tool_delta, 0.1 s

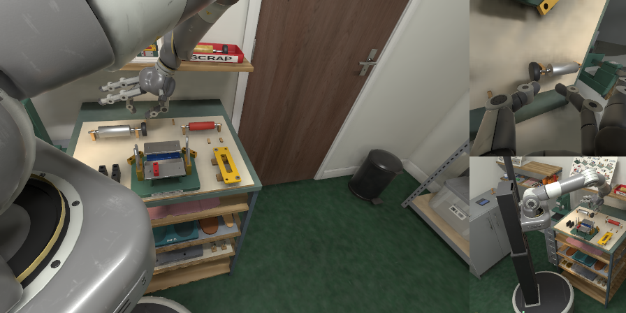R -265 453 699, -49 87 0, -82 -46 -33, 28, tips 0 -27 176, 30 125 157, 0 24 178, -30 125 157. Base. Camera 1374, 9 66 74, 99 -13 0

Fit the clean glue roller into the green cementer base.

R501498504500500500500t500500500i500500500m500501500r500500500 B500500500
